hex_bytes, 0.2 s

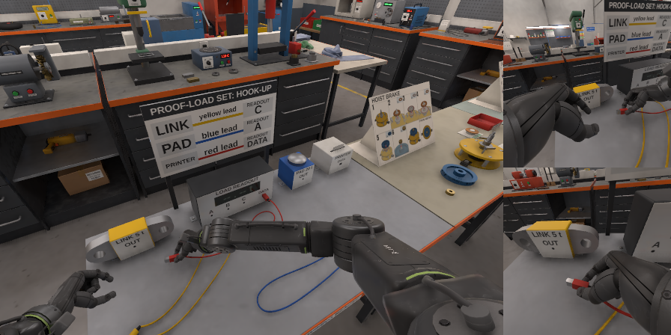R -209 620 383, -59 74 -33, -31 17 94, 1, tips 13 29 104, 13 50 105, 6 37 56, -8 35 50, -18 34 45. L -304 523 250, 47 78 42, 48 17 -86, 11, tips 13 -22 104, 13 -56 105, 5 -36 63, -8 -33 56, -18 -33 50. Base. Head -29 38. Camera 1510, 0 62 79, 100 0 0

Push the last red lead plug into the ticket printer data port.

81077879E8338B29B9FFF8008147F98027E97F58008008008008008007FB7FF7F2800800800800800800DD7800800800800800800800800800800800800800800800800800800800800
